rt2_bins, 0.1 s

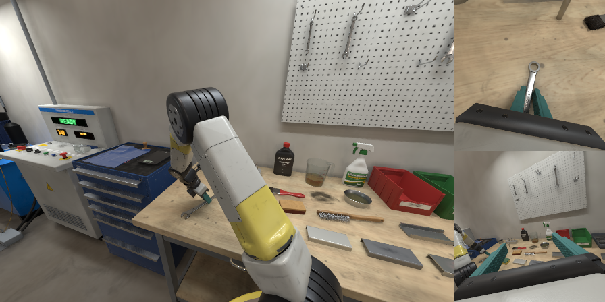R 455 -268 439, 34 94 -7, 94 -34 -2, 110. L 97 693 18, 44 15 -88, 33 -95 0, 20. Camera -97 83 540, 42 83 -37, 89 -45 0

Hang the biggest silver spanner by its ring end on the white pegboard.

0 128 128 128 128 128 128 0 128 128 127 128 128 128 255
